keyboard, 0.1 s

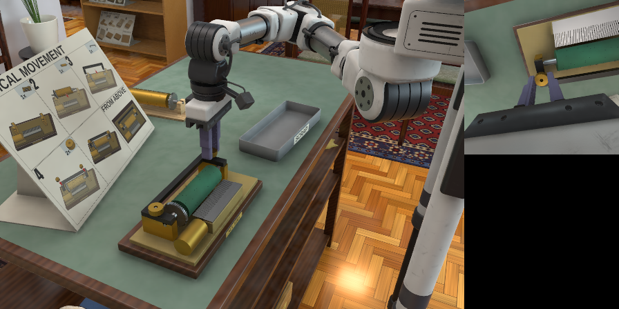R -43 455 761, 0 100 0, -40 0 -92, 24. Base. Camera 1391, 0 52 85, 100 0 0

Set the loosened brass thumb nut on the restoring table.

> r3 x24
